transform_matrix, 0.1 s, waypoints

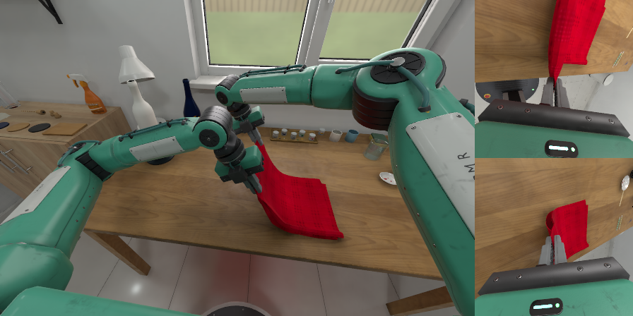R 646 -1 941, -1 -49 -87, 1 -87 49, 4. L 434 -1 939, -1 -48 -87, 1 -87 48, 4. Camera 139 13 1306, 74 10 -66, 13 -99 0
right matrix: 1.000 0.015 -0.013 0.646 0.007 -0.872 -0.490 -0.001 -0.018 0.490 -0.871 0.941; gripper: 0.004
left matrix: 1.000 0.013 -0.008 0.434 0.007 -0.875 -0.485 -0.001 -0.013 0.485 -0.875 0.939; gripper: 0.004

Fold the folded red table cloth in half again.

right matrix: 1.000 0.016 -0.009 0.646 0.010 -0.865 -0.501 0.030 -0.016 0.501 -0.865 0.899; gripper: 0.000
left matrix: 1.000 0.011 -0.009 0.434 0.005 -0.870 -0.493 0.030 -0.013 0.493 -0.870 0.899; gripper: 0.006
